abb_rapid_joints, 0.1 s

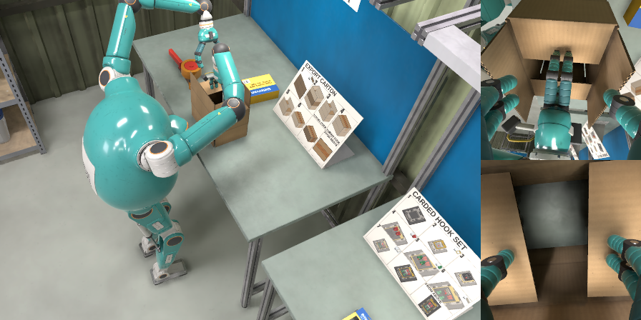R joints 106 11 -66 69 94 -97 -11, 414 137 198, 0 0 -100, -2 100 0, 101, tips 0 -60 145, 12 58 147, -12 58 147. L joints -34 142 41 89 -18 73 16, 418 235 304, -5 -51 -86, 100 2 -7, 94, tips 0 56 146, 12 -55 147, -12 -55 147. Torso joints 486. Base. Camera -227 -1187 1571, 32 54 -78, 89 -44 6
T_ROB_R: MoveAbsJ [105.9,11.2,-66.4,69.2,93.7,-97.3,-10.7], vmax, fine, tool0;
T_ROB_R: g_MoveTo 101.1;
T_ROB_R: Set_thumb [0.0,-60.2,145.2];
T_ROB_R: Set_index [11.5,57.7,146.7];
T_ROB_R: Set_middle [-11.5,58.4,146.7];
T_ROB_L: MoveAbsJ [-33.6,141.6,41.1,89.0,-17.5,73.3,15.8], vmax, fine, tool0;
T_ROB_L: g_MoveTo 94.0;
T_ROB_L: Set_thumb [0.0,56.1,145.5];
T_ROB_L: Set_index [11.5,-55.0,147.0];
T_ROB_L: Set_middle [-11.5,-54.8,146.9];
Set_torso [486.2];
Set_base [0.0,0.0,0.0];

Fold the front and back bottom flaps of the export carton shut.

T_ROB_R: MoveAbsJ [105.7,11.3,-66.5,69.5,93.6,-97.2,-10.6], vmax, fine, tool0;
T_ROB_R: g_MoveTo 103.1;
T_ROB_R: Set_thumb [0.0,-61.2,145.2];
T_ROB_R: Set_index [11.5,59.5,146.7];
T_ROB_R: Set_middle [-11.5,57.9,146.7];
T_ROB_L: MoveAbsJ [-34.5,140.6,43.4,89.9,-19.3,73.0,17.9], vmax, fine, tool0;
T_ROB_L: g_MoveTo 126.1;
T_ROB_L: Set_thumb [0.0,80.2,142.5];
T_ROB_L: Set_index [11.5,-81.0,143.0];
T_ROB_L: Set_middle [-11.5,-80.8,142.8];
Set_base [-0.1,0.0,0.0];
